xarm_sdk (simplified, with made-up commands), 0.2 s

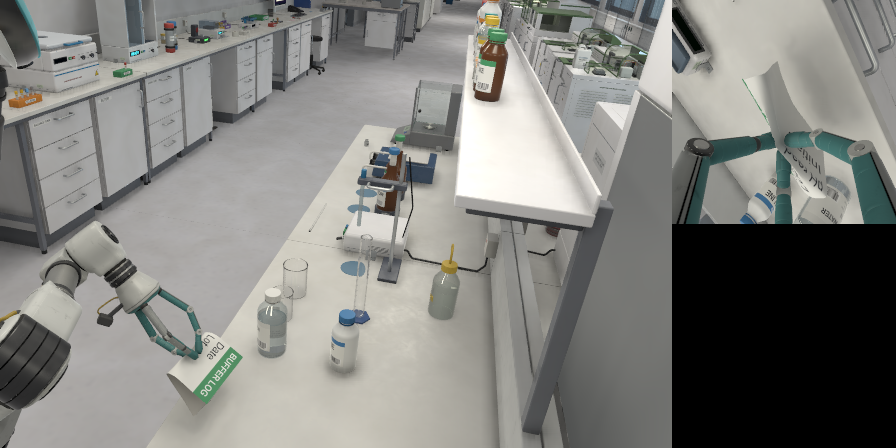R 465 155 132, 67 0 -75, -37 87 -34, 4, tips 0 -9 200, 6 4 200, -8 4 200. Base. Camera 889 -651 890, -16 88 -45, 97 21 7
arm.set_servo_cartesian([465.0, 155.2, 132.2, -155.8, 35.2, -142.4])
arm.set_gripper_position(19)
arm.move_thumb(0.0, -8.7, 200.0)
arm.move_index(6.4, 3.6, 200.0)
arm.move_middle(-8.0, 4.2, 199.8)
base.move(0.0, 0.0, 0.0)

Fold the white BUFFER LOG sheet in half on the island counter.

arm.set_servo_cartesian([527.0, 154.9, 136.3, -155.8, 35.3, -142.3])
arm.set_gripper_position(15)
arm.move_thumb(0.0, -8.4, 199.9)
arm.move_index(5.8, 3.3, 199.9)
arm.move_middle(-7.6, 3.9, 199.6)
base.move(-0.1, 0.0, 0.0)
